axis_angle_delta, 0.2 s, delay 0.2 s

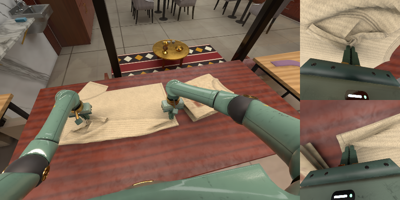R 458 -201 34, -20 -1 -98, -4 100 0, 3. L 536 283 41, 13 1 -99, -4 100 0, 3. Base. Head -10 52. Camera 108 -13 676, 61 -11 -79, -17 -98 0

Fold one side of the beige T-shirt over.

right position: 0.3 0.0 -0.3; rotation: -0.56 0.83 0.00 0.7; gripper: 0.3
left position: 0.8 0.0 -0.5; rotation: 0.09 -1.00 -0.02 0.3; gripper: 0.2
base: 0.0 0.0 0.0
head: 0.1 0.1
